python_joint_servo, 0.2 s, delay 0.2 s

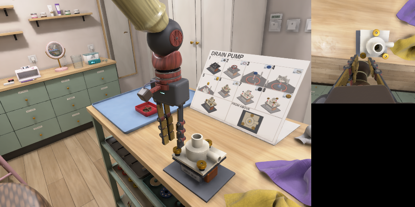R joints 3 6 33 102 0 38 -9, 523 -26 132, 1 0 -100, 9 -100 0, 33. Torso joints 255. Camera 209 -385 466, 54 73 -42, 77 -63 -11
arm.servo_j([0.055, 0.101, 0.575, 1.788, 0.001, 0.664, -0.149])
arm.gripper.move(0.033)
torso.move(0.255)

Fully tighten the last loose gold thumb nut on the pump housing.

arm.servo_j([0.053, 0.140, 0.601, 1.776, 0.001, 0.611, -0.148])
